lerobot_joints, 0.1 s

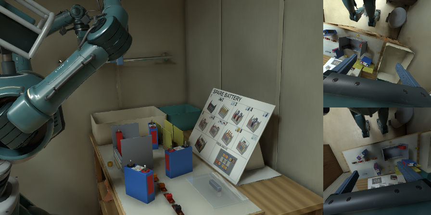R joints 128 12 -76 79 -54 115 -100, 352 -14 1219, 0 0 -100, 0 100 0, 110. L joints 14 125 18 99 139 -106 22, 300 374 1200, 6 -14 -99, -1 99 -14, 110. Torso joints 322. Base. Camera 158 -999 1289, 32 92 -23, 94 -34 -5
{"right_j1.pos": 127.7, "right_j2.pos": 12.0, "right_j3.pos": -75.8, "right_j4.pos": 79.0, "right_j5.pos": -54.4, "right_j6.pos": 115.1, "right_j7.pos": -99.9, "right_grip.pos": 100, "left_j1.pos": 13.8, "left_j2.pos": 125.1, "left_j3.pos": 18.0, "left_j4.pos": 99.2, "left_j5.pos": 139.1, "left_j6.pos": -105.9, "left_j7.pos": 22.5, "left_grip.pos": 100, "t1.pos": 322.0, "forward.pos": 0.0, "left.pos": 0.0, "turn_left.pos": 0.0}

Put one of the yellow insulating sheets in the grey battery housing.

{"right_j1.pos": 127.8, "right_j2.pos": 11.9, "right_j3.pos": -75.8, "right_j4.pos": 78.8, "right_j5.pos": -54.4, "right_j6.pos": 115.2, "right_j7.pos": -100.0, "right_grip.pos": 100, "left_j1.pos": 19.6, "left_j2.pos": 121.2, "left_j3.pos": 10.5, "left_j4.pos": 98.1, "left_j5.pos": 138.1, "left_j6.pos": -104.8, "left_j7.pos": 17.8, "left_grip.pos": 100, "t1.pos": 321.8, "forward.pos": -0.1, "left.pos": -0.2, "turn_left.pos": 0.0}
